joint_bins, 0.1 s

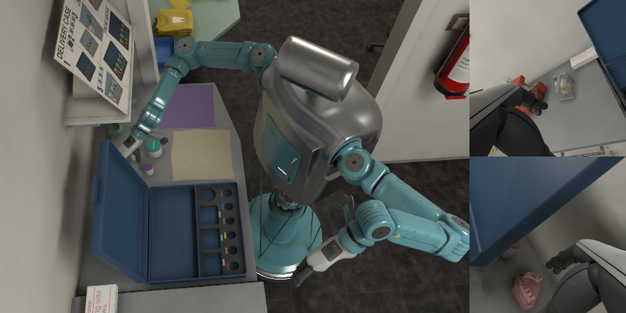R joints 64 57 -80 93 -144 35 -130, 582 -302 83, 21 4 -98, 96 17 22, 88, tips 15 -3 125, 21 99 126, 4 101 126. L joints 65 104 -22 124 102 -85 28, 329 415 419, 0 0 -100, -100 0 0, 96, tips 15 12 123, 21 -106 124, 4 -106 125. Torso joints 380. Base. Camera 707 585 1454, -30 -45 -84, -86 51 4

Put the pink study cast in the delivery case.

131 119 126 115 134 127 121 245 128 128 128 128 128 128 128 128 128 128 128 128 128 128 128 128 255 128 128 128 128 128 128 128 128 128 128 128 128 128
